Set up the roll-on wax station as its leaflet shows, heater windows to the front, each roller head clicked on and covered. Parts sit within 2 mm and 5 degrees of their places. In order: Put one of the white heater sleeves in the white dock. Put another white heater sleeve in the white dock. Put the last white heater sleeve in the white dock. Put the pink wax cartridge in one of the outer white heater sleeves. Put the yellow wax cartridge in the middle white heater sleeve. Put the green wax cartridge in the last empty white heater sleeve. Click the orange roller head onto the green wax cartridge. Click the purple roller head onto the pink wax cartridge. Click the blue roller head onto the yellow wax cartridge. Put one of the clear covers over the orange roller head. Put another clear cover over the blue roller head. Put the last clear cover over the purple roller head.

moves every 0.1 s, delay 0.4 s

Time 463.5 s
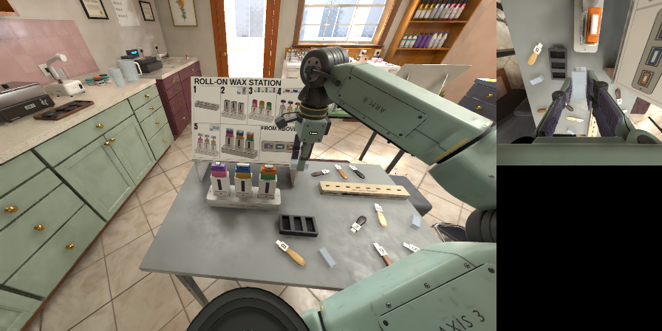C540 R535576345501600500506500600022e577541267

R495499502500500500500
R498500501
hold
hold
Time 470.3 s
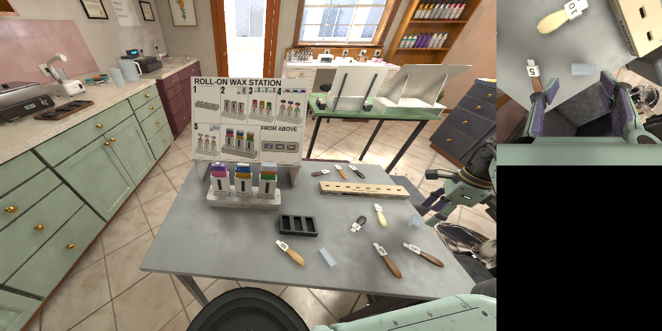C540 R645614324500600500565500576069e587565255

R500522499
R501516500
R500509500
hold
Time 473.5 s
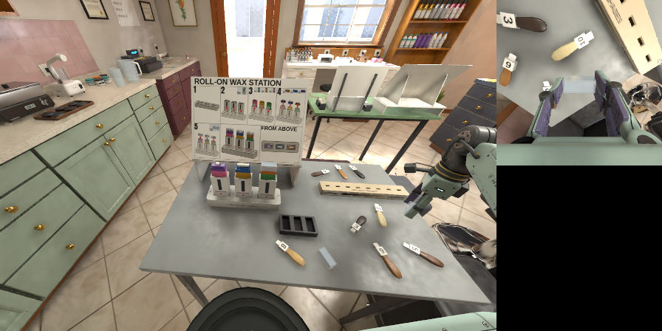C540 R629611328501600500572499570051e587562249

R449479507500510501500
R449479508500510501500
R449479509500510501500
R448479509500511501500
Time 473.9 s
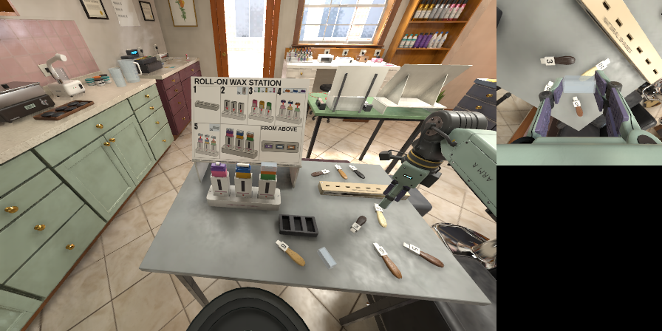C540 R607602331501600500582499558051e586556244

R448479509500511501500
R449481509500510501500e496491517
R450482510500510501500e498498522
R449483511500510501500e498501526
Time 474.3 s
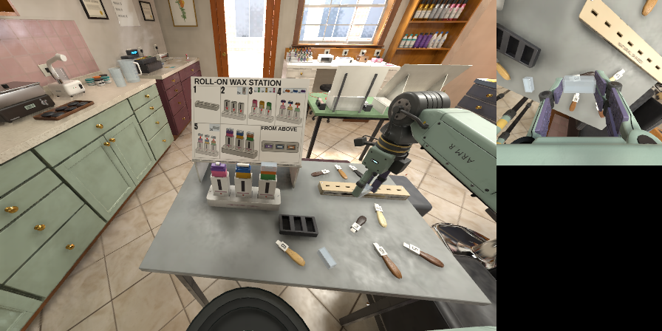C540 R585593334501600500590499545051e584549245

R449485510500510501500e496499528
R449486509500510501500e493495528
R448486509500510501500e491496532
R448486510500510501500e488493533
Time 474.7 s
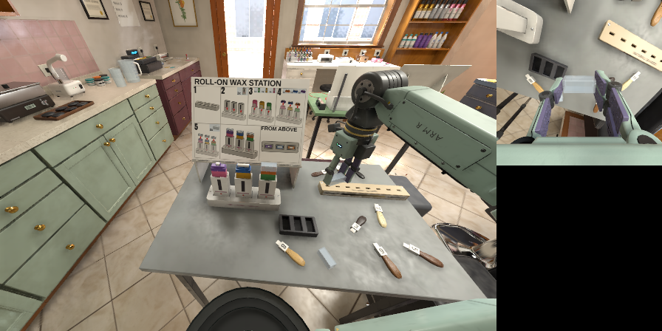C540 R562585338501600501596499530051e581544252

R449485511500510501500e483485530
R449486510500511500500
R449489510500510500500e480488531
R450491510500509501500e481496535
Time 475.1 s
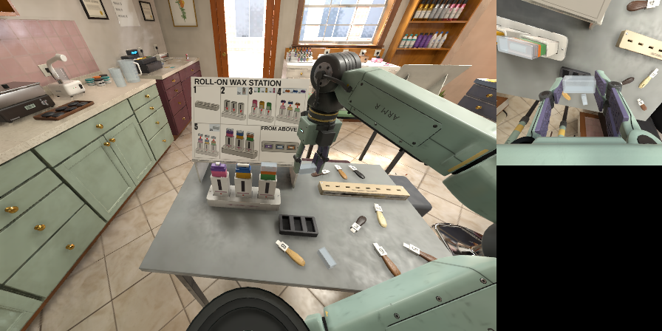C540 R540579342501600500599499515051e579542264

R453492510500508501500e480496532
R458493509e481501532
R465496507e485505528
R476498505e489503518
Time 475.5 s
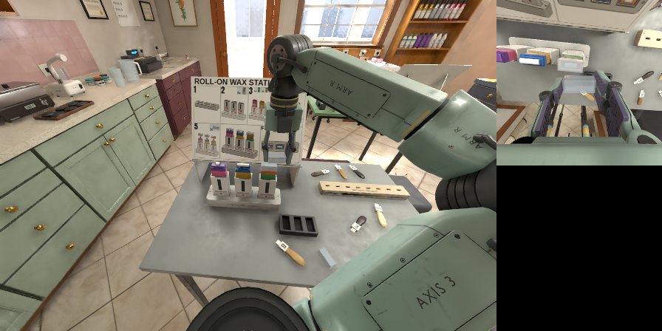C540 R517573346501600500600499499051e570536278

R487500503
R494500501
R497501501
hold
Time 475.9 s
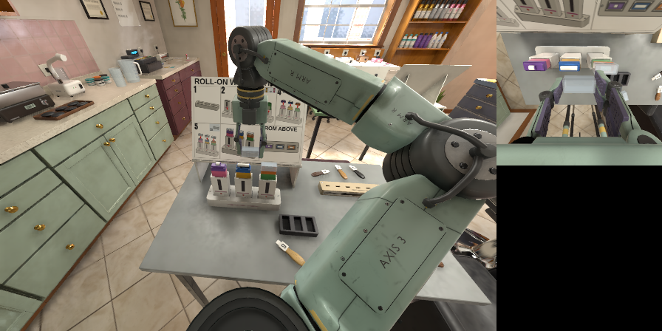C540 R499570350501600500600499492051e562536292

hold
hold
hold
R500510503
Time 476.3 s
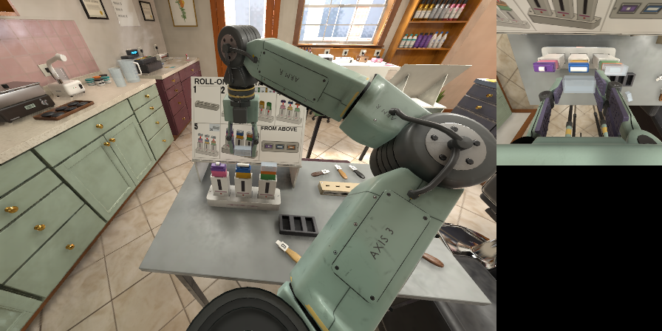C540 R495570351500600500600500492051e560535294

R500519505
R499522504
R499521502
R499516501
R500512501
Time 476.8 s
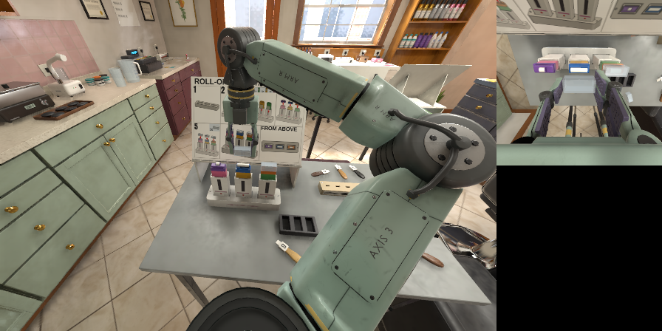C540 R495572352500600500600500492051e560536295

R501509500
R501509499
R500509499
R500509500
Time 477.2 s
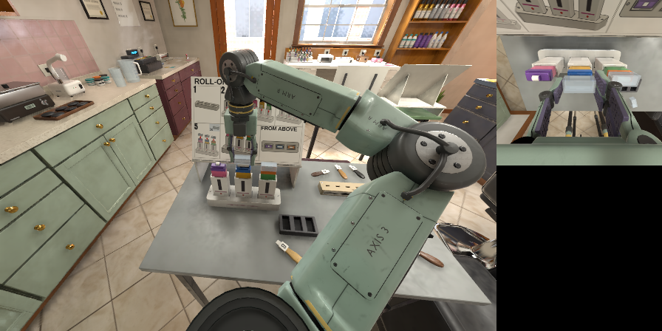C540 R494580353500600500600500492051e561540296

R500509501
R500510501
R500508500
hold
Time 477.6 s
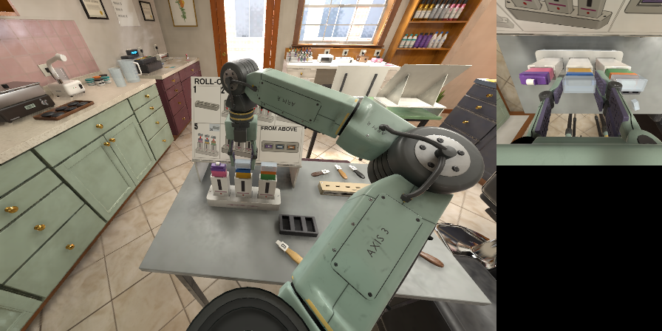C540 R495584353500600500600500492051e562541296

hold
R500505500
R500502500500500500515
R500502501500500500511
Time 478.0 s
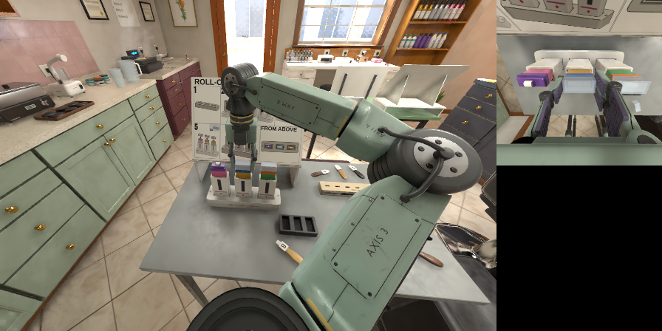C540 R495586353500600500600500492051e563542297

hold
hold
R500499499
hold
